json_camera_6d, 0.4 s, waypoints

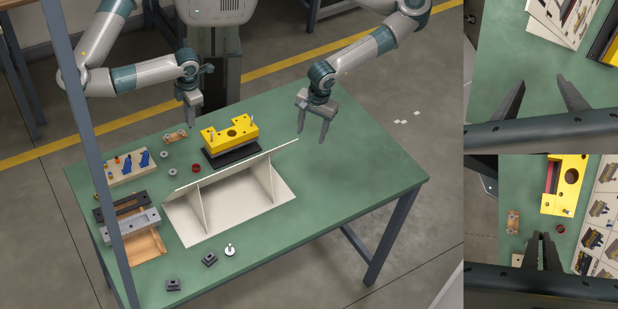R -142 -114 1832, -2 64 77, 47 68 -56, 9. L 263 -66 1782, -2 64 76, -85 -42 33, 68. Base. Camera 1506, 2 -64 -77
{"right": {"position": [-0.142, -0.114, 1.832], "rotation": [0.881, -0.350, 0.318, 0.472, 0.682, -0.559], "gripper": 0.009}, "left": {"position": [0.263, -0.066, 1.782], "rotation": [-0.529, 0.642, -0.555, -0.848, -0.416, 0.329], "gripper": 0.068}, "base": [0.000, 0.000, 0.000]}

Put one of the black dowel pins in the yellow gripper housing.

{"right": {"position": [-0.047, -0.110, 1.856], "rotation": [0.876, -0.362, 0.318, 0.482, 0.675, -0.558], "gripper": 0.000}, "left": {"position": [0.264, -0.066, 1.782], "rotation": [-0.530, 0.641, -0.556, -0.848, -0.416, 0.328], "gripper": 0.068}, "base": [0.000, 0.000, 0.000]}
